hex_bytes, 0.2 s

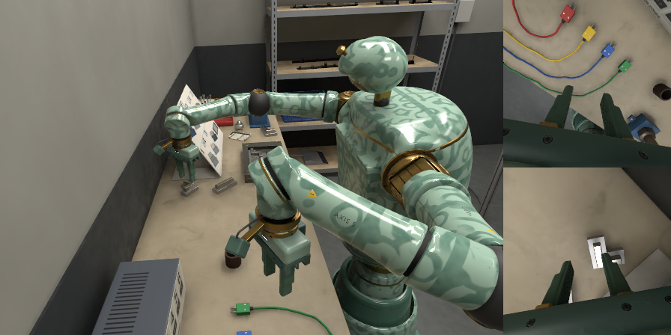R -247 577 950, 0 100 -1, -82 1 57, 40. L 29 451 388, 0 100 0, -50 0 87, 40. Base. Camera 662, -2 50 87, 100 4 0

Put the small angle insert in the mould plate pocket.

7BD8A68847FD7FE832A1E800800800800800800A29800800800
